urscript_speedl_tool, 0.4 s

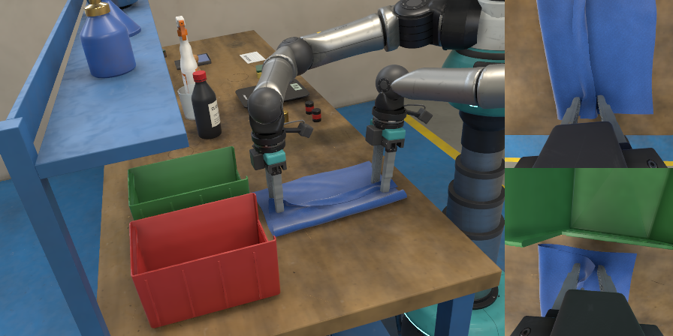R -20 601 858, 0 100 0, -28 0 96, 31. L 214 605 899, -12 99 -9, -28 6 96, 31. Camera 622, -6 51 86, 99 12 0

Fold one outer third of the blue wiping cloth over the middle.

speedl(in_tool([0.000, 0.000, 0.000, 0.00, 0.00, 0.00]), a=5) # right
rq_move(178) # right
speedl(in_tool([-0.001, 0.008, -0.001, 0.00, 0.00, 0.00]), a=5) # left
rq_move(177) # left
